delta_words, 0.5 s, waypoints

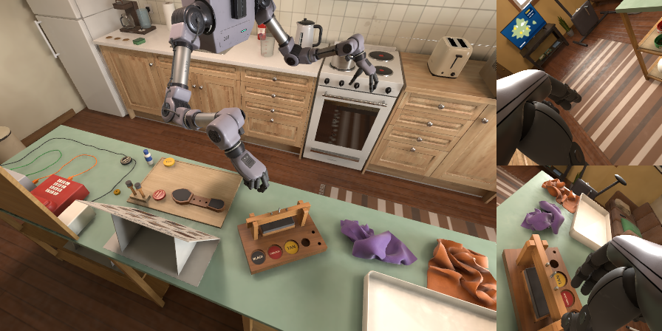R 14 626 515, 1 100 -2, 85 -2 -53, 32, tips 15 24 125, 23 71 125, 5 71 126, -11 40 66, -27 38 59. L 602 636 1197, 0 100 0, -79 0 62, 96, tips 15 12 123, 26 -105 124, 5 -106 125, -16 -106 122, -40 -102 103. Base. Camera 892, -1 72 69, 100 1 0

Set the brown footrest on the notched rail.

R left 90 up 4 away 31 tipaway 1 ccw 39 tipleft 1 open 1t500500500i500500500m500500500r500500500l500500500 L right 0 tipaway 0
